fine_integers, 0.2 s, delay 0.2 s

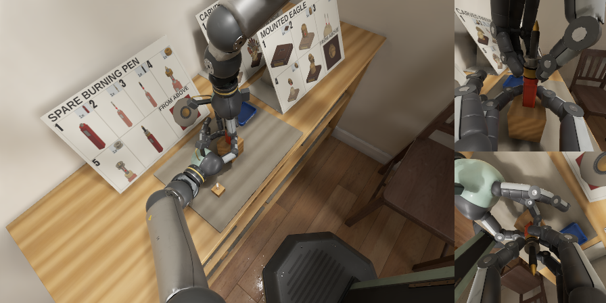R 561 -23 156, 0 -2 -100, 80 -60 1, 22, tips 0 -17 145, 23 5 142, 0 22 147, -23 5 142. L 561 -19 109, 11 -99 -8, -99 -11 1, 16, tips 0 17 144, 23 -78 145, 0 -16 146, -23 -84 143. Base. Camera 266 284 717, 37 -37 -85, -75 -66 -5
56124,-2283,15568,27980,14003,-146,2168,0,-1747,14467,2303,494,14209,0,2192,14721,-2303,493,14209,56095,-1932,10902,13619,-12064,12426,1554,0,1699,14401,2303,-7792,14464,0,-1625,14561,-2303,-8355,14337,0,0,0

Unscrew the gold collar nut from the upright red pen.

56157,-2457,15559,30553,6473,-76,2771,0,-2202,14442,2303,1333,14360,0,2686,14717,-2303,1332,14360,56053,-1895,10885,13634,-12070,12420,53,0,-207,13553,2303,-7802,14456,0,1672,12760,-2303,-8906,13958,11,-2,1
